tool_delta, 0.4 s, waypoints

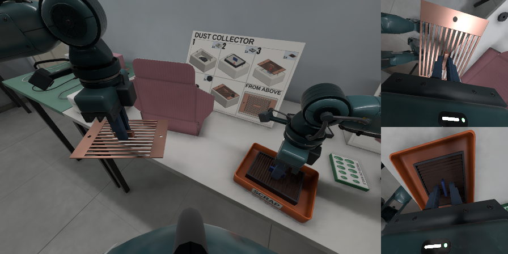R 235 362 228, 0 100 0, 61 0 79, 24. L -149 237 247, 0 100 0, -1 0 100, 11. Base. Head 0 42. Camera 399, 0 67 74, 100 0 0

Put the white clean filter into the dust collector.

R500500484500500500500 L500500499500500500489 B500500500 E500500
